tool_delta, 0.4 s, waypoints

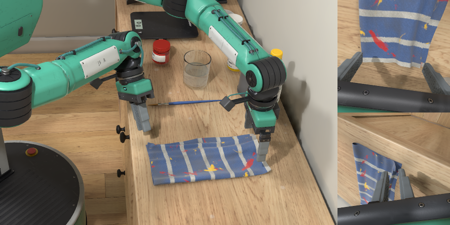R -18 928 1032, 27 86 -42, -48 50 72, 18. L 265 933 999, 3 100 1, -14 -1 99, 110. Camera 1788, 3 65 76, 100 -5 0

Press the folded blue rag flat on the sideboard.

R499498494500500500500 L498500495500500500500
